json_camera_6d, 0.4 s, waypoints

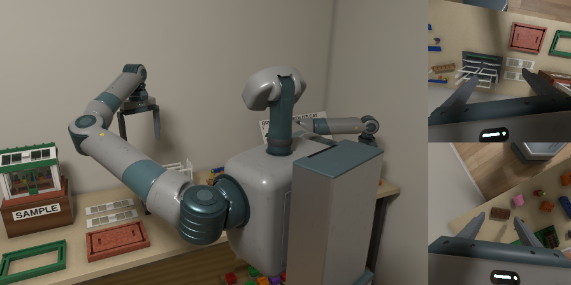R 667 167 1502, 2 94 35, -97 -6 23, 84. L -282 -7 1288, 2 94 35, -78 24 -59, 128. Base. Camera 1561, -2 -94 -35
{"right": {"position": [0.667, 0.167, 1.502], "rotation": [-0.242, 0.345, -0.907, -0.970, -0.064, 0.234], "gripper": 0.084}, "left": {"position": [-0.282, -0.007, 1.288], "rotation": [0.631, 0.256, -0.732, -0.776, 0.236, -0.585], "gripper": 0.128}, "base": [0.000, 0.000, 0.000]}

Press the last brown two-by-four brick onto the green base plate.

{"right": {"position": [0.666, 0.181, 1.506], "rotation": [-0.246, 0.345, -0.906, -0.969, -0.066, 0.237], "gripper": 0.084}, "left": {"position": [-0.282, -0.007, 1.289], "rotation": [0.631, 0.255, -0.733, -0.775, 0.237, -0.585], "gripper": 0.128}, "base": [0.000, 0.000, 0.000]}
